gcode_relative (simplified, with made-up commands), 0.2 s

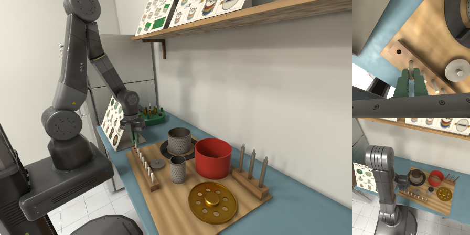R 321 -67 102, 0 0 -100, 52 -85 0, 9. Base. Camera -14 -732 520, 63 67 -39, 72 -70 -4

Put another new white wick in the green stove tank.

G91 G1 X7.3 Y2.6 Z36.6 A0.0 B0.0 C0.0 S6.1
